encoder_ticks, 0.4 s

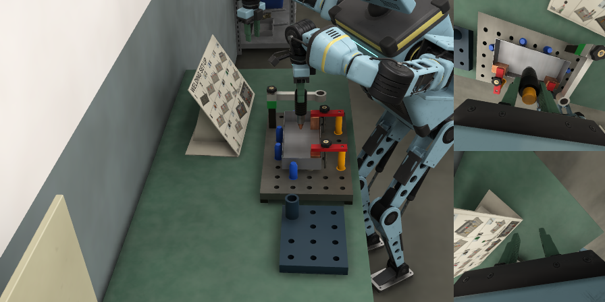R joints 137 78 -86 117 -75 109 -72, 388 -400 237, 0 0 -100, -91 -40 0, 40. L joints 136 29 -86 101 109 -99 47, 463 107 254, 0 -1 -100, -44 -90 0, 37. Torso joints 409. Base. Camera 1218 1446 1165, -28 -76 -59, -92 39 -7
3607,2935,1065,3383,1197,3290,1231,40,3590,2382,1064,3195,3290,921,2586,37,409,0,0,2048

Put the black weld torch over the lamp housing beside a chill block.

3604,2931,1063,3378,1195,3288,1230,40,3589,2381,1063,3187,3289,920,2580,26,410,-55,-6,2051
